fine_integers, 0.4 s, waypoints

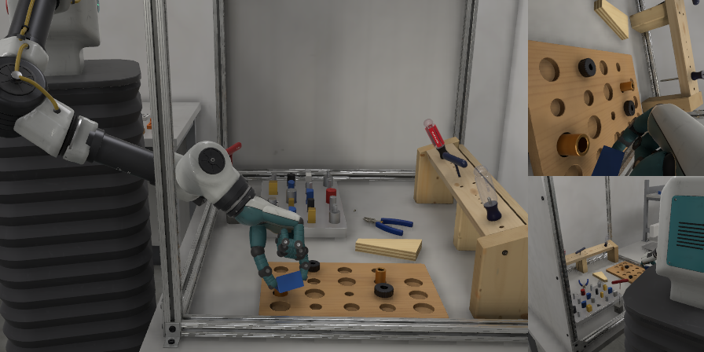R 350 -568 845, 13 -50 -86, 97 25 0, 27, tips 15 18 124, 15 74 125, 6 45 62, -10 43 56, -22 42 51. Base. Camera 123 -1431 1315, 20 93 -32, 98 -22 -1
35001,-56807,84470,16416,21211,-4525,2654,1495,1826,12446,1513,7432,12518,623,4527,6240,-1000,4330,5576,-2201,4226,5080,0,0,0

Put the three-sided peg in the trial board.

34208,-50649,84592,19822,19015,-5245,1146,1629,2956,12198,1624,6328,12319,626,4450,6289,-1012,4354,5564,-2165,4226,5071,-3,9,-5
